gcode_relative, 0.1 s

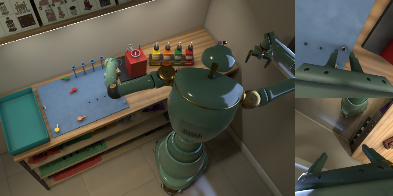R 397 -261 1186, 0 0 -100, 0 100 0, 110. L 139 634 880, 0 0 -100, 80 -60 0, 36. Base. Camera -908 78 2451, 53 15 -83, 32 -95 4

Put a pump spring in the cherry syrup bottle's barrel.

T2 G91 G1 X0.3 Y-0.9 Z-7.0
